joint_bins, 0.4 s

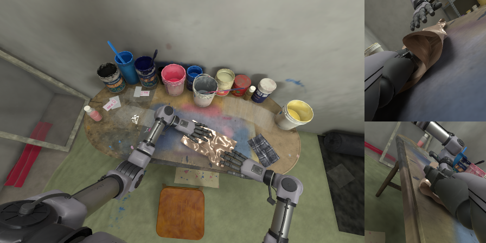R joints 2 16 102 73 -89 -73, 406 -173 497, 4 35 -93, 11 93 36, 29, tips 56 104 74, 30 143 97, 5 153 102, -20 144 97, -44 122 85. L joints 18 1 74 62 -87 -86, 489 87 454, 4 -41 -91, -9 91 -41, 29, tips 56 -104 74, 30 -143 97, 5 -153 102, -20 -145 97, -44 -122 85. Torso joints 157. Base. Camera 215 25 1248, 38 18 -91, 42 -91 0

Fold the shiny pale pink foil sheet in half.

128 114 106 115 133 107 78 128 128 128 128 128 128 128 128 128 128 128 128 128 128 128 128 128 128 128 128 128 39 128 128 128 128 128 128 128 128 128 128 128 128 128 128 128 128 128 128 128
